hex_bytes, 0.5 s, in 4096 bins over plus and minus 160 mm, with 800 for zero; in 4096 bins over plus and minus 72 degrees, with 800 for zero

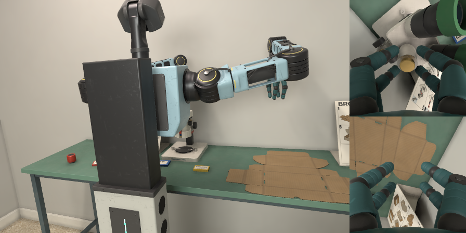R 447 163 1104, 0 100 0, 6 0 100, 40, tips 19 -28 131, 19 28 131, -19 28 131, -19 -28 131. L 27 201 1308, 0 100 1, -81 0 -58, 24, tips 19 20 131, 19 -20 131, -19 -20 131, -19 20 131. Base. Camera 1262, -1 20 98, 100 7 0

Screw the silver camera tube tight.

800800800800800800A458008008008008008008008008008008008008077FE8028037FF1A2C74800800800800800800800800800800800800800800800
